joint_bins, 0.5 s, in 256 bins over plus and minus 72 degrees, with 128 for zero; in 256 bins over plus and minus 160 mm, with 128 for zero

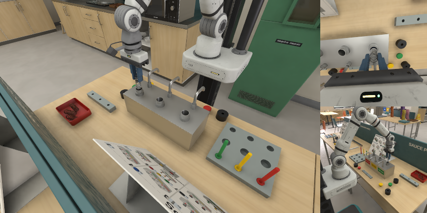R joints 11 27 108 0 45 -11, 553 -96 212, -1 0 -100, 0 -100 0, 23. Torso joints 580. Base. Camera 903 322 556, -55 -46 -70, -63 78 -2

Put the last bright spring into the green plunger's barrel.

128 132 129 128 123 128 36 128 128 128 128
